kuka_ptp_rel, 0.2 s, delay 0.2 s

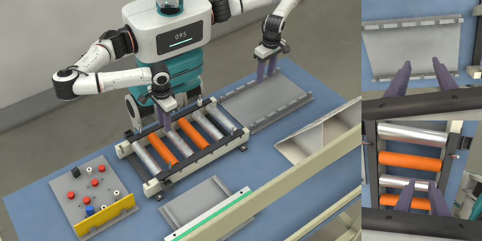R joints 107 52 -98 127 -78 88 -20, 348 -185 140, 0 1 -100, -100 -8 0, 32. L joints 118 73 -105 130 -76 94 -115, 331 296 159, 0 0 -100, 16 -99 0, 52. Torso joints 380. Base. Camera 1257 -589 1248, -60 31 -74, 48 88 -2

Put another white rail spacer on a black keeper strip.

R: PTP_REL {A1 -1.50, A2 5.49, A3 -0.44, A4 -4.40, A5 -2.21, A6 0.76, A7 -9.67}
L: PTP_REL {A1 -0.06, A2 0.04, A3 -0.07, A4 0.01, A5 -0.10, A6 -0.08, A7 -0.03}
L: GRIP(51.4)
